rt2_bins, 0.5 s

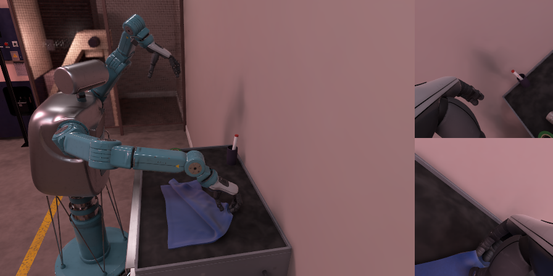R 647 -539 17, 4 0 -100, 98 -19 4, 18, tips 14 29 124, 21 60 126, 4 63 125. L 466 -75 385, 0 0 -100, -100 0 0, 96, tips 15 12 123, 21 -106 124, 4 -106 125. Camera 434 -1268 662, 17 88 -44, 98 -18 1

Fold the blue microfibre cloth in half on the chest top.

0 123 129 127 128 128 128 255 128 134 128 128 121 128 128 121 129 128 128 128 128 128 128 0 128 128 128 128 128 128 128 128 128
